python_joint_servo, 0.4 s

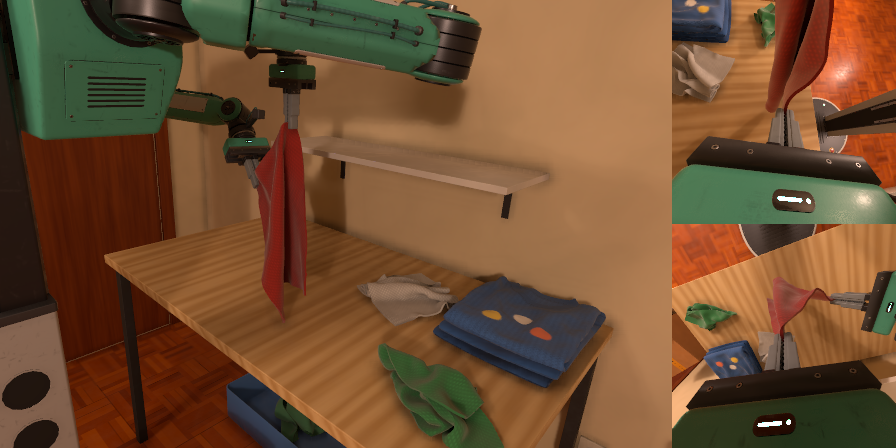R joints 81 33 -79 125 87 -99 -83, 433 -85 480, 0 0 -100, 10 99 0, 3. L joints 54 45 -78 114 90 -54 -45, 440 50 320, -16 -66 -74, -98 21 2, 2. Torso joints 879. Base. Camera -223 -848 584, 69 65 -32, 69 -72 4
right.servo_j([1.422, 0.579, -1.379, 2.181, 1.522, -1.727, -1.451])
right.gripper.move(0.003)
left.servo_j([0.935, 0.790, -1.370, 1.994, 1.578, -0.940, -0.785])
left.gripper.move(0.002)
torso.move(0.879)
base.move(0.000, 0.000, 0.000)

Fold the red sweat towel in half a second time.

right.servo_j([1.405, 0.593, -1.376, 2.186, 1.509, -1.730, -1.153])
right.gripper.move(0.000)
left.servo_j([1.004, 0.816, -1.387, 2.074, 1.472, -1.023, -0.600])
left.gripper.move(0.000)
